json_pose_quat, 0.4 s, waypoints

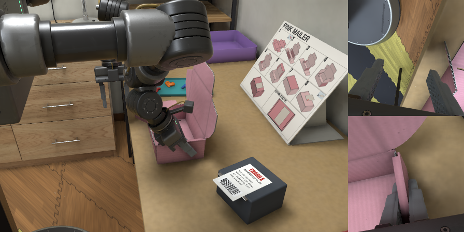R 521 -86 34, 60 -2 -80, -3 -100 0, 9. L 337 156 81, -1 -26 -97, 100 -3 0, 62. Base. Camera 306 -772 585, 20 83 -52, 97 -24 0
{"right": {"position": [0.521, -0.086, 0.034], "rotation": [0.004, 0.949, -0.014, 0.316], "gripper": 0.009}, "left": {"position": [0.337, 0.156, 0.081], "rotation": [0.091, 0.710, 0.692, -0.092], "gripper": 0.062}, "base": [0.000, 0.000, 0.000]}

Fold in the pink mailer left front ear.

{"right": {"position": [0.522, -0.087, 0.030], "rotation": [0.005, 0.948, -0.014, 0.319], "gripper": 0.000}, "left": {"position": [0.378, 0.166, 0.037]}}
